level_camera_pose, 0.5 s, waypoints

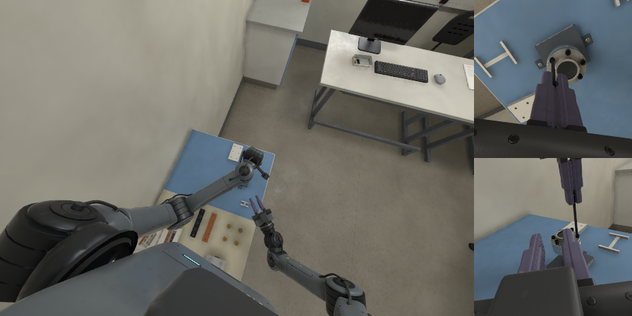R 88 832 68, -41 0 91, 91 0 41, 24. L 68 822 218, 0 100 0, -84 0 -54, 4. Base. Camera 1013, 0 94 33, 100 0 0
R522708267459500591591500541024 L517706304500600500416500446004 B500500500

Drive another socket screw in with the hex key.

L517705305500600500506500400000
